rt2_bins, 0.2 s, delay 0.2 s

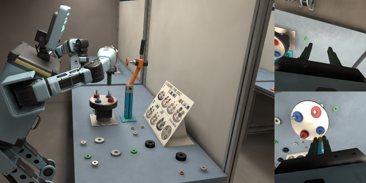R 506 117 249, 0 0 -100, 0 100 0, 17. L 349 357 262, 0 0 -100, 0 100 0, 52. Base. Camera 247 -1392 719, 27 91 -32, 96 -27 6

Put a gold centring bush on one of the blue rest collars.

0 127 129 124 128 128 128 254 128 128 128 128 128 128 135 128 128 128
